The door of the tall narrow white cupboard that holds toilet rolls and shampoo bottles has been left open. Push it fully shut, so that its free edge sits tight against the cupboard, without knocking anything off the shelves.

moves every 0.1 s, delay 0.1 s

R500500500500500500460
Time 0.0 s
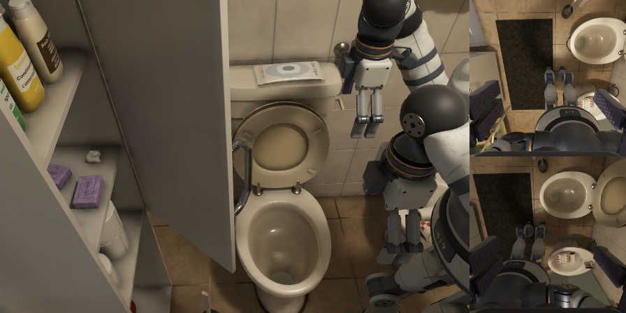C548 R558632396500600500497500600120e588608446 L554633333500600500497500600120e590605283

R493502503499499503460
R481504509498497507460
R467508515496494512500
R455511518495492516460
R448512519495491519460
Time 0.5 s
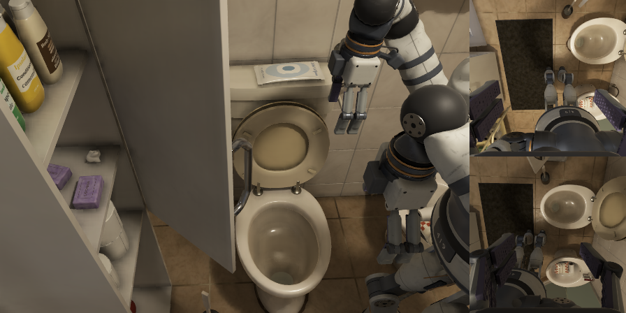C548 R547635401487599495490504599074e588612452 L554633333500600500497500600120e590605283

R446512518495491520460e495522523
R444512515494490520460e494525523
R443513512494490520463e490529521
R443513509494490521500e489530519
R442513507494491521500e490530517
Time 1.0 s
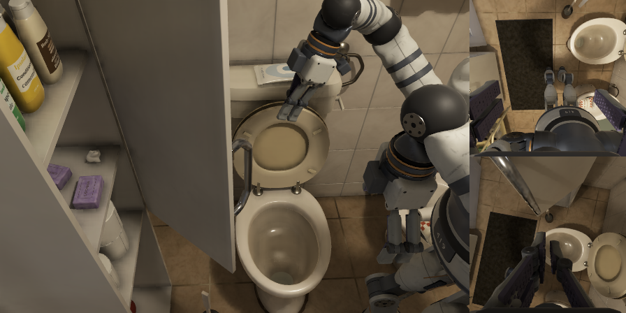C548 R520641408459589482473507596000e584624461 L554633333500600500497500600120e590605283

R443513504494491521500e492526513
R442513501494491521500e492525510
R442513497494491521500e491523507
R442512494493491521500e490521504
R449511492494491520500
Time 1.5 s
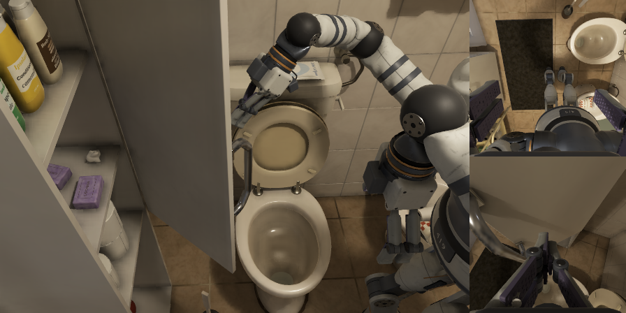C548 R493647409437570467457504590000e579634464 L554633333500600500497500600120e590604283

R457510492495493517500
R471505493496495512500
R486502496
hold
hold
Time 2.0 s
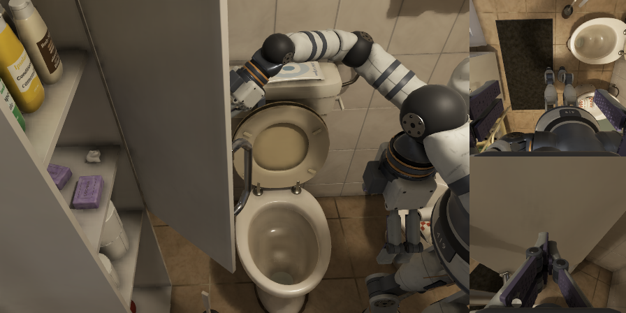C548 R481650407429558459450500587000e575639464 L554633333500600500497500600120e590604283

R500500500500500501500
hold
R499500498
R493500490499502502500
R486501482497503505500
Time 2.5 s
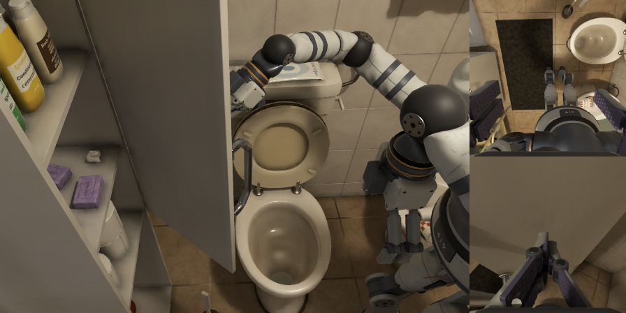C548 R479650404428556460451500587000e575639463 L554633333500600500497500600120e590604283

R482501477496504506500
R481501476496505507500
R478501473496506509500e486502483
R472502468495506510500
R467502466494507511500
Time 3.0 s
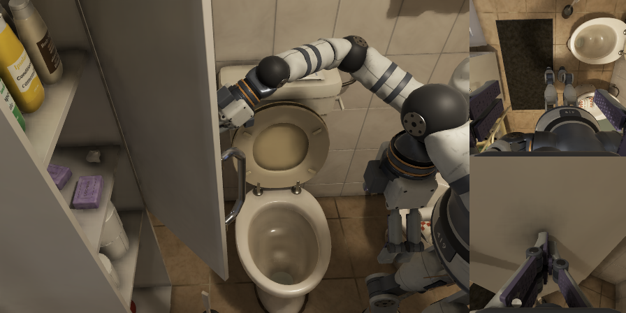C548 R469651393419545463458500591000e568639455 L554633333500600500497500600120e590604283

R465501469495507512500
R465501473495507512500
R465501477496506511500
R466501481496506510500
R468501485497506510500
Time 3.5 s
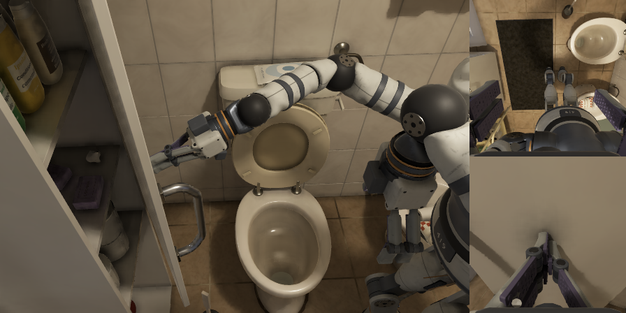C548 R452651381409528469468500595000e559642439 L554633333500600500497500600120e590604283

R470501489497506510500
R471501492497505509500
R473501494497505508500
R477501495498504507500
R480501497499504506500
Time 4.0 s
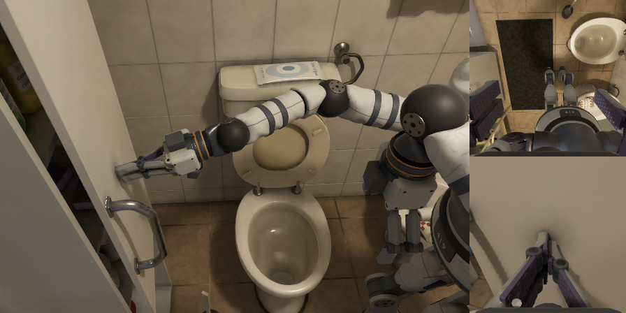C548 R439652377404514475475500597000e553649424 L554633333500600500497500600120e590604283

R482500498499503505500
R485500499499502503500
R488500499499502503500
R493499500
hold
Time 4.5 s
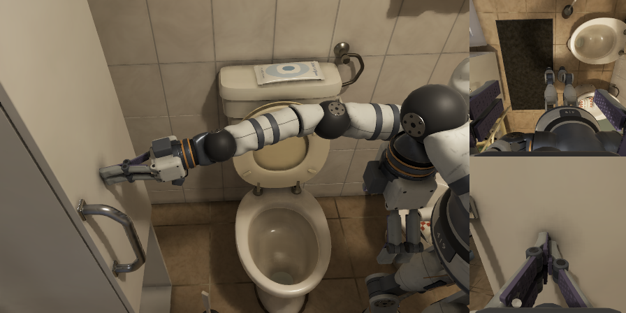C548 R433652376403509478478500598000e552653412 L555633333500600500497500600120e590604283

hold
R499500501500500500540
R508501503500500499540
R520501506500500500540
R536500510500500500540
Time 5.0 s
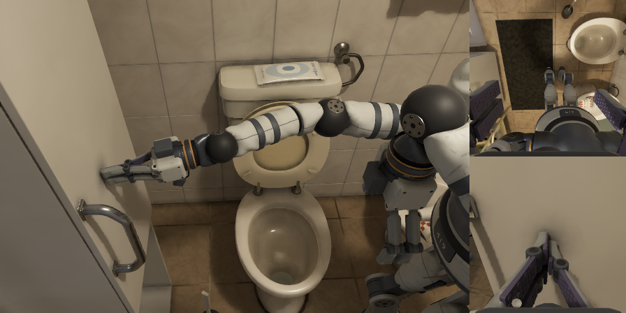C548 R436653377403510479479500598013e552652420 L554633333500600500497500600120e590604283

R550498513500499501540
R557498514500499500540
R559499514500500500540e519502556
R553499513500500500540
R543500510500500500531
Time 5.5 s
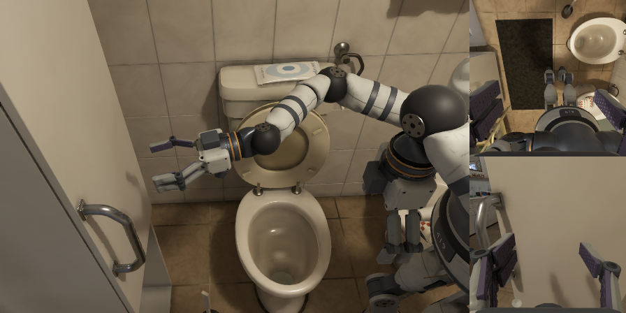C548 R462652383403509479479500598104e560652448 L554633333500600500497500600120e590605283

R527499507
R513500503
hold
hold
hold
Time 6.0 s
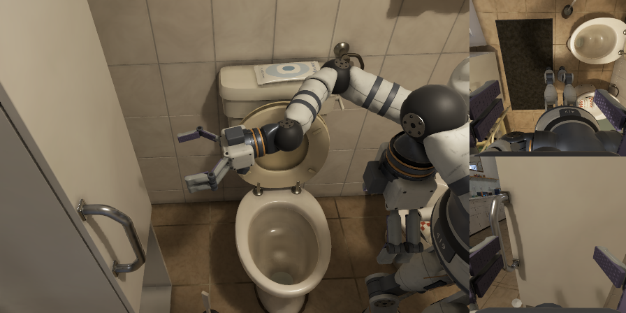C548 R469652384403508479479500598120e563652453 L554633333500600500497500600120e590605283

hold
hold
hold
hold
hold
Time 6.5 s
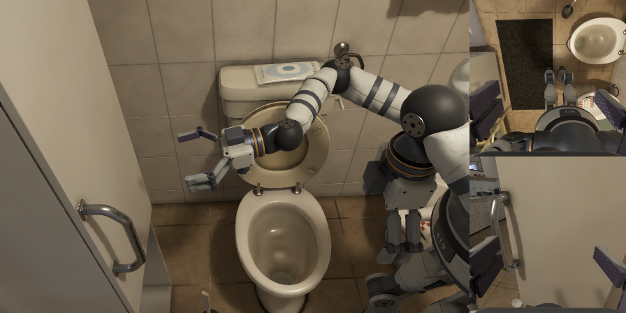C548 R469652384403508479479500598120e563652453 L554633333500600500497500600120e590605283

done
